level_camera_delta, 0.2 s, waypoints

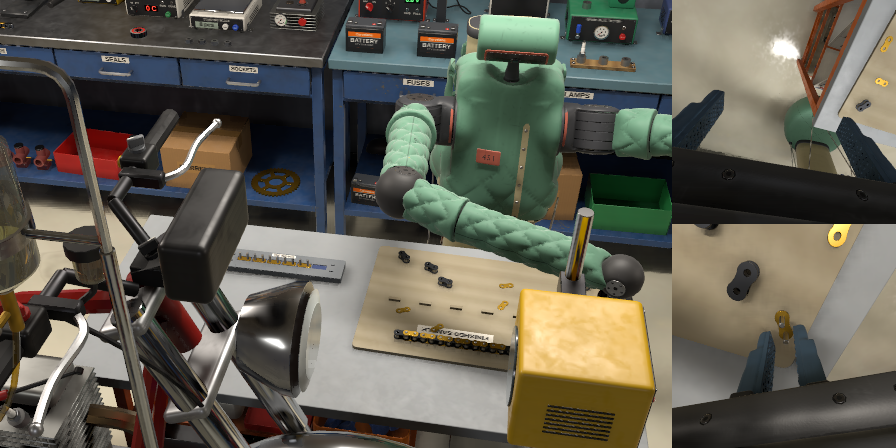R 550 1294 1251, 0 100 0, 93 0 37, 20. L 809 1063 1406, 0 100 0, -99 0 12, 110. Base. Camera 1342, -1 60 80, 100 1 0

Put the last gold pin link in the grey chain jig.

R500503500 L500500500 B500500500
